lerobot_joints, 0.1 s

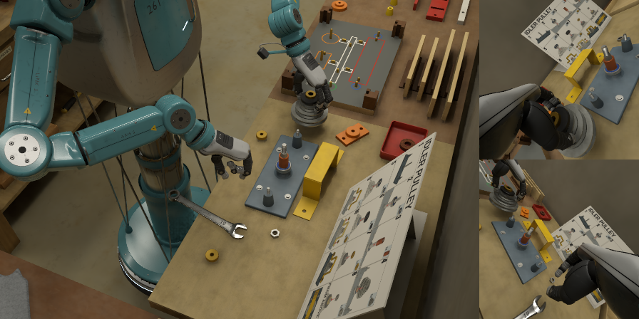R joints 20 59 -45 125 31 -59 39, 384 -232 1016, 0 0 -100, 94 34 0, 11, tips 15 28 124, 15 65 125, 6 43 74. L joints 55 39 -89 103 23 -54 64, 446 117 961, -1 0 -100, -94 34 0, 49, tips 15 -15 124, 24 -78 125, 6 -79 126. Torso joints 488. Base. Camera 730 -896 1899, -30 60 -74, 91 40 -4
{"right_j1.pos": 19.9, "right_j2.pos": 59.1, "right_j3.pos": -45.4, "right_j4.pos": 125.2, "right_j5.pos": 30.6, "right_j6.pos": -58.8, "right_j7.pos": 38.9, "right_grip.pos": 12, "right_thumb_x.pos": 14.9, "right_thumb_y.pos": 28.0, "right_thumb_z.pos": 124.5, "right_index_x.pos": 15.0, "right_index_y.pos": 65.3, "right_index_z.pos": 125.1, "right_middle_x.pos": 6.1, "right_middle_y.pos": 43.4, "right_middle_z.pos": 74.2, "left_j1.pos": 55.5, "left_j2.pos": 38.6, "left_j3.pos": -89.5, "left_j4.pos": 103.3, "left_j5.pos": 23.3, "left_j6.pos": -54.5, "left_j7.pos": 63.6, "left_grip.pos": 51, "left_thumb_x.pos": 15.1, "left_thumb_y.pos": -15.1, "left_thumb_z.pos": 124.5, "left_index_x.pos": 23.8, "left_index_y.pos": -78.0, "left_index_z.pos": 125.4, "left_middle_x.pos": 6.0, "left_middle_y.pos": -79.4, "left_middle_z.pos": 125.5, "t1.pos": 488.4, "forward.pos": 0.0, "left.pos": 0.0, "turn_left.pos": 0.0}

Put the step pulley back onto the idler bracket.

{"right_j1.pos": 19.7, "right_j2.pos": 59.1, "right_j3.pos": -45.4, "right_j4.pos": 125.1, "right_j5.pos": 30.5, "right_j6.pos": -58.6, "right_j7.pos": 38.8, "right_grip.pos": 12, "right_thumb_x.pos": 14.8, "right_thumb_y.pos": 28.1, "right_thumb_z.pos": 124.4, "right_index_x.pos": 14.8, "right_index_y.pos": 65.1, "right_index_z.pos": 125.0, "right_middle_x.pos": 5.7, "right_middle_y.pos": 43.6, "right_middle_z.pos": 73.9, "left_j1.pos": 59.1, "left_j2.pos": 36.2, "left_j3.pos": -88.7, "left_j4.pos": 107.2, "left_j5.pos": 26.4, "left_j6.pos": -61.2, "left_j7.pos": 64.4, "left_grip.pos": 35, "left_thumb_x.pos": 17.4, "left_thumb_y.pos": -48.4, "left_thumb_z.pos": 115.4, "left_index_x.pos": 22.2, "left_index_y.pos": -61.3, "left_index_z.pos": 122.4, "left_middle_x.pos": 5.8, "left_middle_y.pos": -61.7, "left_middle_z.pos": 120.2, "t1.pos": 489.4, "forward.pos": 0.0, "left.pos": -0.1, "turn_left.pos": 0.0}
